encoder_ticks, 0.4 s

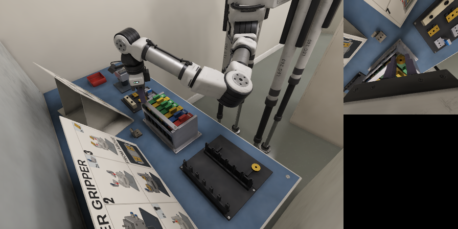R joints -36 80 67 103 -85 -113 147, 726 -103 131, 1 -1 -100, -51 -86 0, 23. Torso joints 628. Base. Camera 940 424 535, -39 -62 -68, -77 62 -12
1642,2962,2815,3221,1085,761,3716,23,628,0,0,2048

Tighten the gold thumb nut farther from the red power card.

1642,2962,2815,3221,1085,761,3725,37,628,0,0,2048
